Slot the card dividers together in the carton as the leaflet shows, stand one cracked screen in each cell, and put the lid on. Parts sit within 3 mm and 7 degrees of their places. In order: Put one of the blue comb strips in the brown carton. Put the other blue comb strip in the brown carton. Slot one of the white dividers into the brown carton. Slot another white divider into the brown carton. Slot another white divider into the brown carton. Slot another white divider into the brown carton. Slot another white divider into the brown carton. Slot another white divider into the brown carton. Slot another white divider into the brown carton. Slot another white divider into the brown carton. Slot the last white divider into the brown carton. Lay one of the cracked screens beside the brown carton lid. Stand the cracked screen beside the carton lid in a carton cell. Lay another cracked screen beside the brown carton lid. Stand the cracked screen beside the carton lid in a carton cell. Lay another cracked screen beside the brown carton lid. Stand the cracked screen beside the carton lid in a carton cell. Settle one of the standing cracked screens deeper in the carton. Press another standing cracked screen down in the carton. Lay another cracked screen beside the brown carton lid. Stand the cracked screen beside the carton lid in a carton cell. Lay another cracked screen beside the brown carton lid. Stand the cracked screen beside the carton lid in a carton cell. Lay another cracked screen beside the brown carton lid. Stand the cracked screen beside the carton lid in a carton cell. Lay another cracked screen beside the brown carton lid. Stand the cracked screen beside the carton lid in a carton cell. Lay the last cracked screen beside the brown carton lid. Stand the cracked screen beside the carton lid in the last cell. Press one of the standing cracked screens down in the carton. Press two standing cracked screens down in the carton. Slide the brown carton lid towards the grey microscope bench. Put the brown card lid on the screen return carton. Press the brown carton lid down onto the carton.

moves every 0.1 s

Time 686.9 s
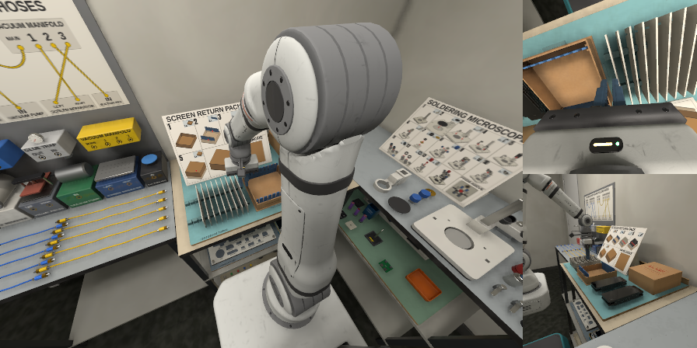C546 R482630361501600500403501476009e514516294 E477546

R489502502500486501500
R491505501500490501500
R495508500500494500500
R498510500
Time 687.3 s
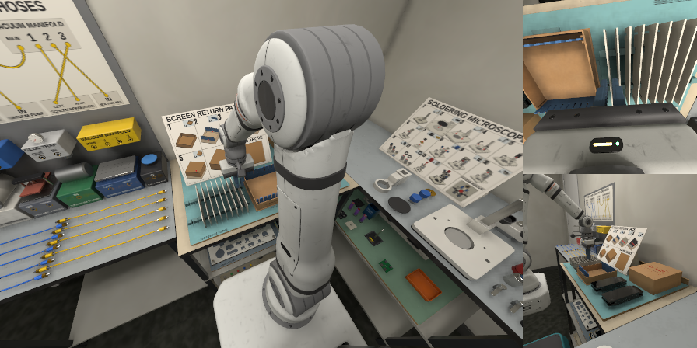C546 R479632361501600500408501461009e512517296 E477546

R500507500
hold
hold
hold
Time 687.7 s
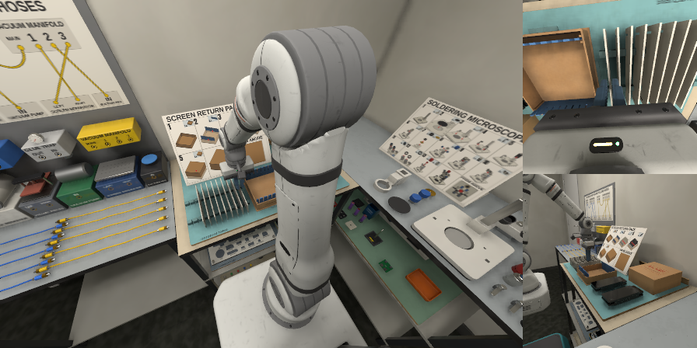C546 R479634361501600500408501461009e511517297 E477546

hold
R500503500
R500506500
R500509500
R501509500
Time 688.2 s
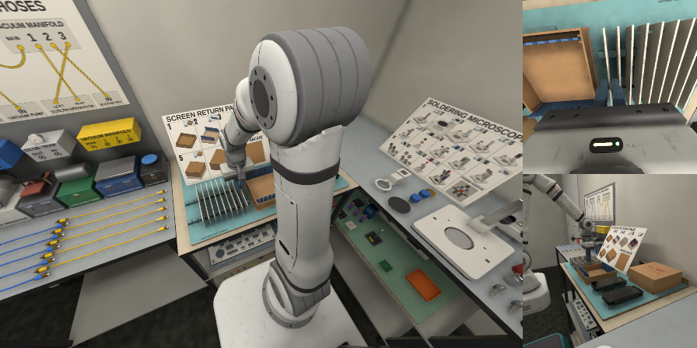C546 R479636361501600500408501461009e511518299 E477546

R501508500
R500507500
hold
hold
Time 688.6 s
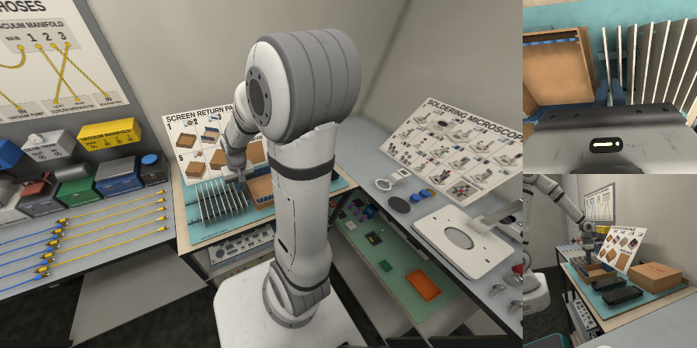C546 R479639361501600500408501461009e510518300 E477546

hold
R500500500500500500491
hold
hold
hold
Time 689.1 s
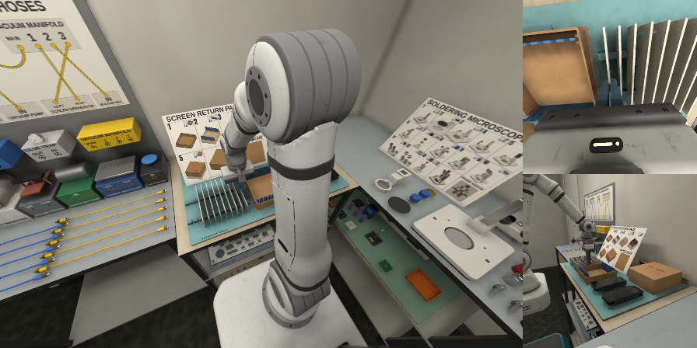C546 R479639361501600500408501461003e510518301 E477546

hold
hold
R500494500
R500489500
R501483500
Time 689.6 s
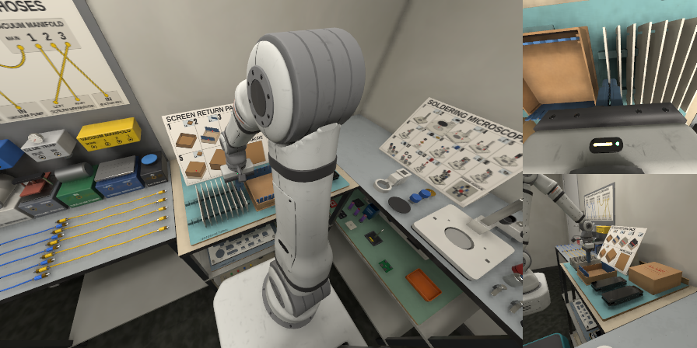C546 R479637361501600500408501461002e510518299 E477546

R501479500
R500471500
R502465501
R517469507
